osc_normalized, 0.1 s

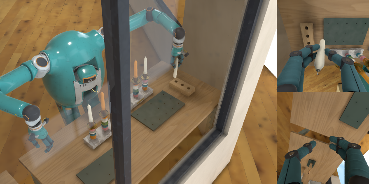R 419 -466 261, 0 0 -100, 87 50 0, 35, tips 0 -27 146, 12 25 146, -12 25 147. L 409 487 273, 0 0 -100, 3 -100 0, 10, tips 0 12 146, 12 -16 147, -12 -14 146. Base. Camera 1395 -740 1432, -55 50 -67, 67 74 1

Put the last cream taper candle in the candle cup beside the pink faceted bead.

[0.000, 0.000, 0.000, 0.000, 0.000, 0.000, 0.45, 0.000, 0.000, 0.000, 0.000, 0.000, 0.000, 0.000, 0.000, 0.000, 0.002, -0.104, 0.035, -0.004, 0.000, -0.040, 1.00, 0.000, 0.000, 0.000, 0.000, 0.000, 0.000, 0.000, 0.000, 0.000, 0.000, 0.000, 0.000]
